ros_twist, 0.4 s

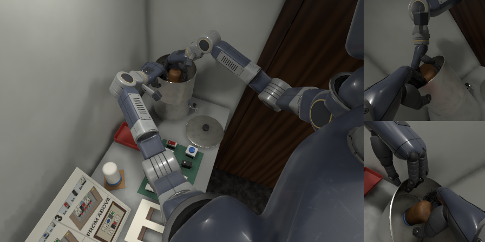R 643 -217 947, 0 0 -100, 93 38 0, 73, tips 15 3 124, 21 91 126, 4 91 126, -13 91 122, -28 93 108. L 626 -129 973, 15 -44 -88, -29 84 -47, 15, tips 15 -31 125, 21 -62 126, 4 -59 126, -13 -66 122, -27 -75 109. Base. Camera 100 284 1638, 40 -43 -81, -64 -76 9

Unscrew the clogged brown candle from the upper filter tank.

right_twist: {linear: {x: 0.002, y: 0.003, z: 0.001}, angular: {x: 0.01, y: 0.00, z: -0.73}}
right_gripper: {position: 0.073}
right_thumb: {thumb_x: 0.000, thumb_y: 0.000, thumb_z: 0.000}
right_index: {index_x: 0.000, index_y: 0.000, index_z: 0.000}
right_middle: {middle_x: 0.000, middle_y: 0.000, middle_z: 0.000}
right_ring: {ring_x: 0.000, ring_y: 0.000, ring_z: 0.000}
right_little: {little_x: 0.000, little_y: 0.000, little_z: 0.000}
left_twist: {linear: {x: 0.000, y: 0.000, z: 0.000}, angular: {x: 0.00, y: 0.00, z: 0.00}}
left_gripper: {position: 0.000}
left_thumb: {thumb_x: 0.001, thumb_y: -0.015, thumb_z: 0.000}
left_index: {index_x: 0.000, index_y: 0.018, index_z: 0.000}
left_middle: {middle_x: 0.000, middle_y: 0.005, middle_z: -0.001}
left_ring: {ring_x: 0.000, ring_y: 0.000, ring_z: 0.000}
left_little: {little_x: 0.000, little_y: 0.000, little_z: 0.000}
cmd_vel: {linear: {x: 0.000, y: 0.000}, angular: {z: 0.000}}
